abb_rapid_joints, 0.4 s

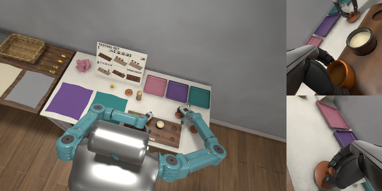R joints 60 66 -81 86 82 -28 -8, 507 -383 855, 0 0 -100, 90 43 0, 24, tips 15 27 124, 21 67 125, 4 66 125. L joints 61 -1 -93 92 20 -77 74, 392 -127 868, 0 0 -100, -91 42 0, 66, tips 15 -6 124, 21 -88 126, 4 -86 126. Torso joints 355. Base. Camera -17 -52 2051, 46 0 -89, 18 -98 10
T_ROB_R: MoveAbsJ [59.5,66.2,-81.2,85.5,82.4,-28.0,-8.1], vmax, fine, tool0;
T_ROB_R: g_MoveTo 24.3;
T_ROB_R: Set_thumb [15.2,27.2,124.4];
T_ROB_R: Set_index [21.1,66.6,125.3];
T_ROB_R: Set_middle [4.2,66.4,125.1];
T_ROB_L: MoveAbsJ [60.7,-0.6,-93.0,92.4,20.2,-77.4,73.6], vmax, fine, tool0;
T_ROB_L: g_MoveTo 65.6;
T_ROB_L: Set_thumb [15.1,-6.2,124.2];
T_ROB_L: Set_index [21.3,-87.7,125.6];
T_ROB_L: Set_middle [4.1,-85.9,125.7];
Set_torso [355.3];
Set_base [0.0,0.0,0.0];

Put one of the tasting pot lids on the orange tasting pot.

T_ROB_R: g_MoveTo 11.6;
T_ROB_R: Set_thumb [15.3,33.4,124.4];
T_ROB_R: Set_index [21.1,58.5,125.3];
T_ROB_R: Set_middle [4.2,58.9,125.1];
T_ROB_L: g_MoveTo 86.1;
T_ROB_L: Set_thumb [15.1,4.1,124.2];
T_ROB_L: Set_index [21.3,-97.7,125.6];
T_ROB_L: Set_middle [4.1,-97.4,125.7];
